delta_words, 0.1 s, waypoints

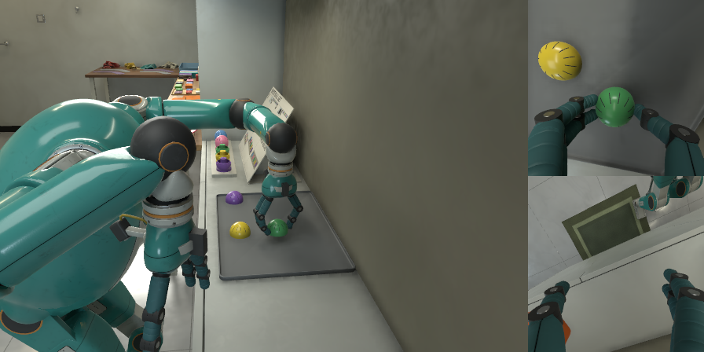R -111 375 416, 0 100 0, 23 0 97, 126, tips 0 -75 146, 12 74 147, -12 74 147. L 46 499 871, 0 100 0, 94 0 35, 46, tips 0 31 145, 12 -32 146, -12 -32 146. Base. Camera 543, 1 38 92, 100 -2 0

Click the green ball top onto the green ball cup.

R left 1 ccw 1i500500500m500500500 L left 1 up 14 tipaway 0 close 14t500484496i500514497m500514497 B500500500
